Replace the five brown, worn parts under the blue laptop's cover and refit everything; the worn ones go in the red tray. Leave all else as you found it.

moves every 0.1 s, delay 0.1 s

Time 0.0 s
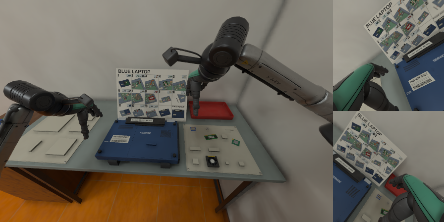C539 R524558336500600499496501600096t515488623i521606624m504606625r487607622l472604602e598544287 L428584333500600500503500400096t515512623i521394624m504394625r487393622l472396602e396585249 E498531

hold
B502505498
B507516494
B514530489
B519540485
B521546483
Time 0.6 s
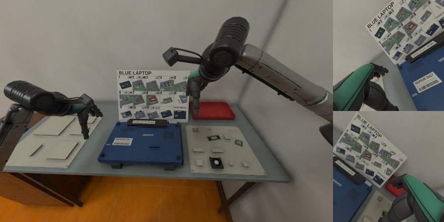C539 R524558336500600500496500600096t515488623i521606624m504606625r487607622l472604602e601544286 L428584333499600500503500400096t515512623i521394624m504394625r487393622l472396602e398585247 E498531

B520545483
B517537486
R504499498 B511525490
hold
hold
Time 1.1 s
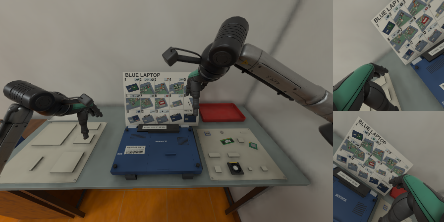C539 R524559336501600499496501600096t515488623i521606624m504606625r487607622l472604602e599544286 L428584333500600499503499400096t515512623i521394624m504394625r487393622l472396602e397585248 E498531

hold
hold
hold
hold
hold
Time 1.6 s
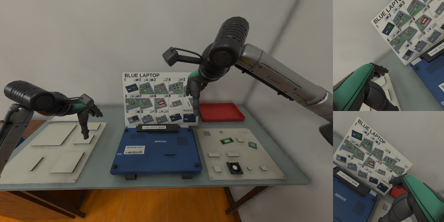C539 R524559336500600499496501600096t515488623i521606624m504606625r487607622l472604602e599544286 L428584333500600500503500400096t515512623i521394624m504394625r487393622l472396602e397585248 E498531

hold
E499503
E495519
E489542
E485558
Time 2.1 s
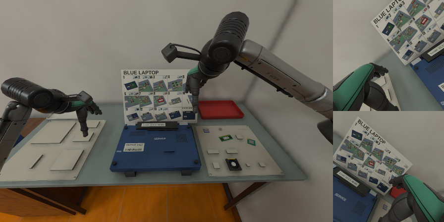C543 R522557337500600499494501600096t515488623i521606624m504606625r487607622l472604602e597543289 L426583333500600500505500400096t515512623i521394624m504394625r487393622l472396602e396584248 E497535

E486554
hold
hold
hold
hold
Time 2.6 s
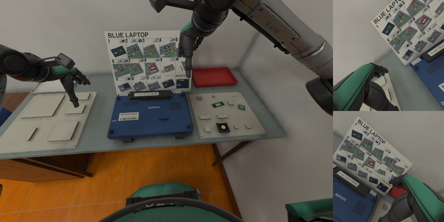C553 R517554341500600499490501599096t515488623i521606624m504606625r487607622l472604602e594539296 L422579332500600500509500400096t515512623i521394624m504394625r487393622l472396602e395580245 E494546

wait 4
Li501500500r500507501l500501501
Li502500500m501500500r500533498l502518507
Lm502500500r502562474l505549500
Li502500500r502556453l507563474
Lr503533451l505545455
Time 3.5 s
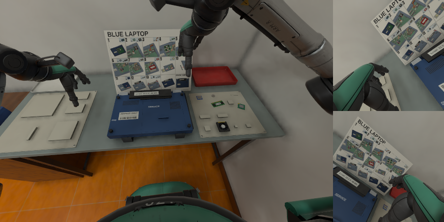C553 R517554341500600499490501599096t515488623i521606624m504606625r487607622l472604602e594539296 L422579332500600500509500400096t515512623i523395624m506394625r490458588l477455593e395580245 E494546

Lr502508471l503518458
Ll500501479
Ll501500496
Rm500499500 Lr500499496l501499497
Ri498500500m500488501r500494501l500499500
Ri496500500m500457488r500467498l502482507 Lr500500498l500500498
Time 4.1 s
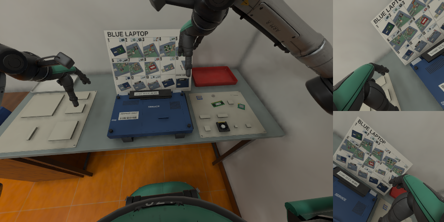C553 R517554341500600499490501599096t515488623i521606624m504606625r487607622l472604602e594539296 L422579332500600500509500400096t515512623i524395624m506394625r490460568l479461561e395580245 E494546

Ri495500500m502442464r502438474l505451500 Lr500500499l500500499
Rm502455454r502444453l507437475
Ri498500500m502479464r503467451l505454453
Rr502492471l503482460
Rm500498493l500499479
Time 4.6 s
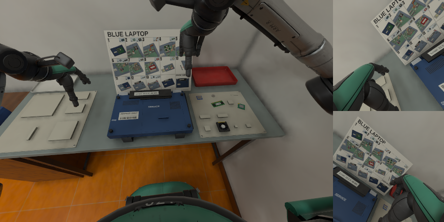C553 R517554341500600499490501599072t515488623i516604624m506545580r490540575l478537572e594539296 L422579332500600500509500400096t515512623i524395624m506394625r490460566l479461559e395580245 E494546

Rm500499496l501500496
Rr500501496l501501496
R498501499499499501500
R495504497497498502500r500500498l500500499
R491507495496496504500r500500499l500500499
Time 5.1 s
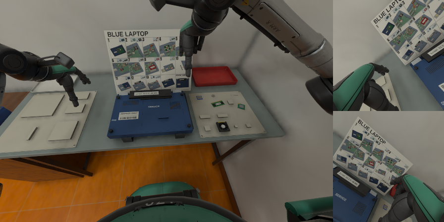C553 R516554340499600497488502599072t515488623i516605624m506543575r490540567l479539560e594540296 L422579332500600500509500400096t515512623i524395624m506394625r490460566l479461559e395580245 E494546

R487510492494494506500e502502498
R484512489491492508500l500501500e503501498
R481512486489491510500e503503498
R477513483488491512500e502506498
R474512481486491515500e503507497
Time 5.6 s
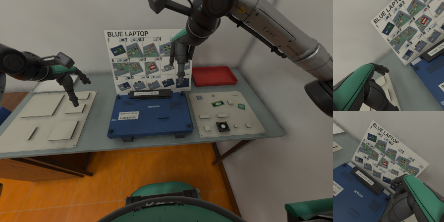C553 R507560334487598482475514596072t515488623i516605624m506543575r490540566l479539560e595542295 L422579331500600500509500400096t515512623i524395624m506394625r490460566l479461559e395580245 E494546

R472510477483491518500e504508496
R471506475481492521500e504509495
R470500475480493524500e504508495
R470494476478495526500e505510494
R471486480476499529500e505511494
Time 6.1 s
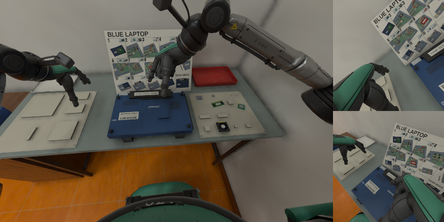C553 R489561319455571446451531582072t515488623i516605624m506543575r490540566l479539560e597546293 L421579332500600500509500400096t515512623i524395624m506394625r490460566l479461559e395580245 E494546

R474479486474503531500e506511493
R478475495472506531500e506512493
R482469508471511532500e505511492
R487466521468516533500e504512492
R493464534466521533500e503512493
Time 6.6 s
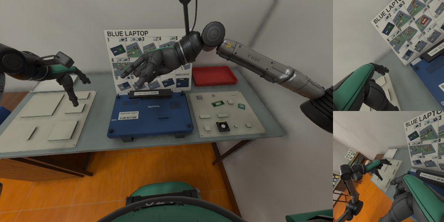C553 R477546318425511435443537573072t515488623i516605624m506543575r490540566l479539560e599552289 L421579332500600500509500400096t515512623i524395624m506394625r490460566l479461559e395580245 E494546

R499463544463524532500e500513495
R504461551461525531500e496513497
R509465554458524530500e492514499
R514473554456523530500
R519483552454522530500
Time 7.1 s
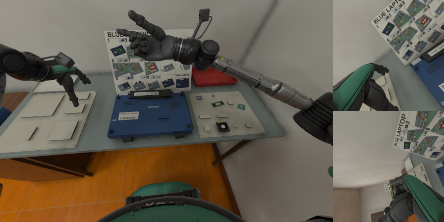C553 R479525346423436492447555565072t515488623i516605624m506543575r490540566l479539560e596558288 L421579332500600500509500400096t515512623i524395624m506394625r490460566l479461559e395580245 E494546

R522494548452520529500e488512503
R523503541451518529500
R522512532450515528500
R520520523448514529500
R519533515446513528500
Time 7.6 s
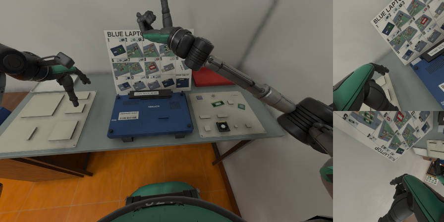C553 R493526371472438573430565529072t515488623i516605624m506543575r490540566l479539560e590563290 L422579332500600500509500400096t515512623i524395624m506394625r490460566l479461559e395580245 E494546

R521547511445513526500
R525556509446513524500e500498501
R529558507450514522500e508493500
R531553503454515520500e511491498
R531547498456516519500e511491497
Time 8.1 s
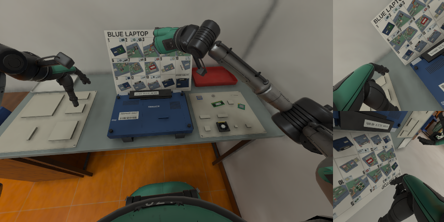C553 R509560376510532594406534499072t515488623i516605624m506543575r490540566l479539560e591562290 L422579331500600500509500400096t515512623i524395624m506394625r490460566l479461559e395580245 E494546

R529538493459517519500e512491497
R526532489463517517500e511492497
R523525486466517515500e510493497
R520518485468516514500e509492497
R517513485471515513500e508493497
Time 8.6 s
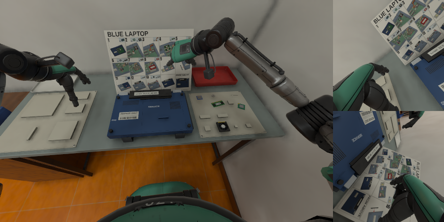C553 R522577368515583554401508515072t515488623i516605624m506543575r490540566l479539560e597558288 L422579332500600500509500400096t515512623i524395624m506394625r490460566l479461559e395580245 E494546

R514507486475513511500e507494497
R512504487478512510500e506495497
R510502488481510508500e505496498
R508501490484508506500e504497498
R506500492487506505500e503497499
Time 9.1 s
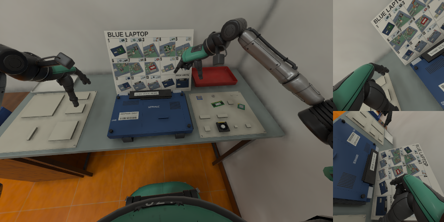C553 R528581359504599510407500537072t515488623i516605624m506543575r490540566l479539560e600556287 L421579332500600500509500400096t515512623i524395624m506394625r490460566l479461559e395580245 E494546

R504498494491505504500
R503499496494503502500
R501499498497501501500
R500500500
R500500500
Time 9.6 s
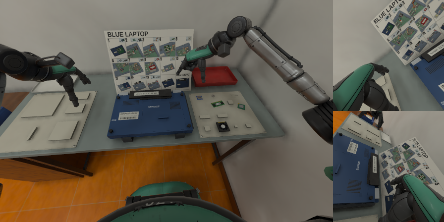C553 R530581357500600500409500541072t515488623i516605624m506543575r490540566l479539560e601555286 L422579332500600500509500400096t515512623i524395624m506394625r490460566l479461559e395580245 E494546

hold
hold
R500513500t500505501i500496501 L513503505498500500500t500495501i500509501m500506500
R500527500 L527506511497500500500t500489501i500514501m500511500
R500531501500501500500t500504501i500496501 L538509516496500499500t500489501i500514500m500512500
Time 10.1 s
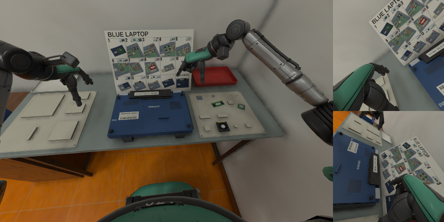C553 R530586357500600500409500541066t515492624i516602625m506543575r490540566l479539560e601557285 L427581334500600497509497400091t515507624i524403626m506399625r490460566l479461559e397580250 E494546

R500524501t500503501i500497501 L544510518495500499500t500487500i500510500m500512500
R500513500t500502500 L546511519494500499500t500495500i500505500m500505500
Ri499499500 L546511518494500500500t500494500m500505500
L546511518495500499500t500496500i500502500m500502500
L546511518495500499500t500489500i500505500m500505500r500500498l500500499
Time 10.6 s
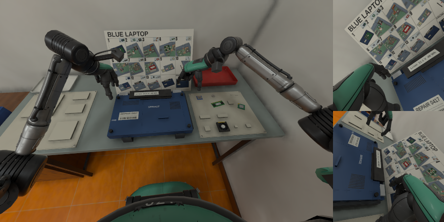C553 R530593357500600500409500542062t515495624i515599625m506543575r490540566l479539560e601559284 L451587343501599486510486401068t515495624i524413625m506411625r490460566l479461559e412581267 E494546

R500500500 L546511518495500499500t500498500i500501500m500501500r499500500l500500501
L546510518495500499500t500501500i500498500m501501500
L545510518495500499500i500497500r500500501l500500501
L544510517496500499500e525485522
L535508514497500499500e514482519
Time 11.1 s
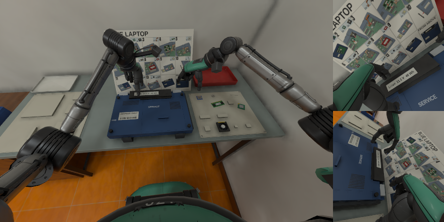C553 R529593357500600500409500542062t515495624i515600625m506543575r490540566l479539560e601560284 L476592352502597476509476403065t515493624i524413625m507412625r490460566l479461560e429576280 E494546

L524506510498500499500e508484514
L512503505e504491507
hold
hold
L499500500500500500500
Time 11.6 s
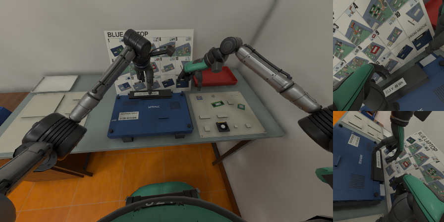C553 R529593357500600500409500542062t515495624i515600625m506543575r490540566l479539560e601560284 L482594355502597474509474404065t515493624i524413625m507412625r490460566l479461560e432572283 E494546

hold
R501506500 L500504500
R504517499500500499500 L500513500e493499500
R505524498499500499500 L500520501e491499499
R504524498499500499500 L499522501499501500500
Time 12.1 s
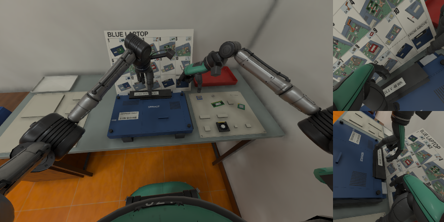C553 R531599356501600499409501542062t515495624i515600625m506543575r490540566l479539560e602561283 L482599355502597474509474404065t515493624i524413625m507412625r490460566l479461560e429571283 E494546

R503519499499500499500 L499518501
R503514499 L500514500
R503508499 L501507500
Ri500499500 L500503500
R501505500i500498501
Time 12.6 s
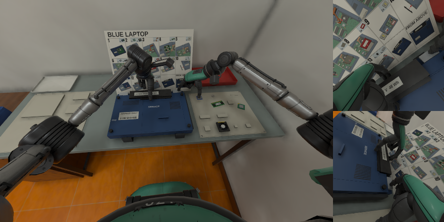C553 R532605356501600499409501542063t515495624i515602624m506543575r490540566l479539560e602563282 L482606356502596473508473404065t515493624i524413625m507412625r490460566l479461560e429573282 E494546

Ri501496501
hold
Ri500496501 L500499500t500494500i500505500m500505500
hold
Li500505500m500505500
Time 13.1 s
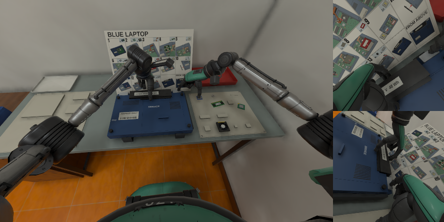C553 R532605356500600499409500542063t515495624i515601625m506543575r490540566l479539560e602563281 L482605356502596473508473404058t515490624i524417625m507416625r490460566l479461560e429573282 E494546

Ri500495501 Lt500496500i500505500m500505500
Lt500501500i500505500m500505500
Lt500501500i500501500m499500500
Ri500495501 Lt501484498i499506499m499506498r500500498l500500498
Lt502468494i499514498m499513497r500500497
Ri500494501 Lt503461490i498518497m500518495l501500497
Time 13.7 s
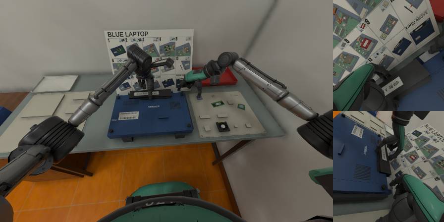C553 R532605356500600500409500542062t515495624i515601625m506543575r490540566l479539560e602563281 L482605356502596473508473404047t515482624i524420625m506420625r490460565l478461558e429573282 E494546

Ri500494502 Lt503468491r500500497
Lt503464489i498522496m500521495r500500497l501499497
Ri500493502 Lt503462488i498523496m499522494r500500497
L500499500t503461486i498524495m499523493r500500497l500500498
L500496499t504460486m499522493r500500497l500500498
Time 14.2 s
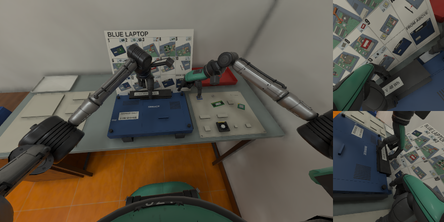C553 R532605356500600500409500542062t515495624i515600626m506543575r490540566l479539560e602563281 L482605356502596473508473404045t515482624i523422626m506422625r490460561l479460555e430573282 E494546

L500492499
L500487500r500499497l500499498
L501482500
Ri499494501 L501478500
L501480500r499499499l500499499
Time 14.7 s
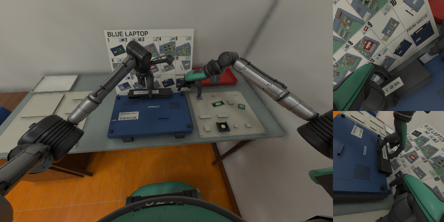C553 R532605356500600500409500542062t515495624i515600625m506543575r490540566l479539560e602563281 L482599355502596473508473404045t516482625i524422626m506422625r490459557l479459552e430571283 E494546

L500486500
L500490501
Ri500493501 L500495501t503459485i498522495r500498499l500500499
hold
hold
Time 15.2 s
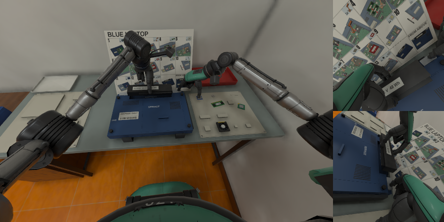C553 R532605356500600500409500542062t515495624i515600625m506543575r490540566l479539560e602563281 L482596355502596473508473404045t515482625i524422626m506422625r490457556l478458551e430570284 E494546

R502500499 L487497495
R502495499 L472495489
R501490499i501494501 L460496483
R500486497i501499500 L455497480
R502485485i501505499 L452498479
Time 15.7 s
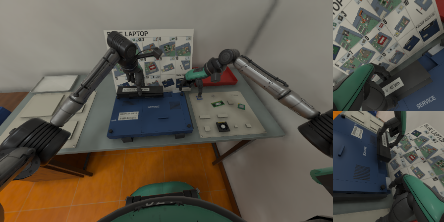C553 R532601355502600499409502542059t515495624i515593626m506543575r490540566l479539560e602562281 L467595349502596474508473404045t515482625i524423626m506422625r490457556l478459551e418573277 E494546

R505488472i500506499e520490485 L452498479e462501475
R508493458 L453498479
R509498449 L453498480
R509500445 L452498480
R509501446 L452498480499500499500
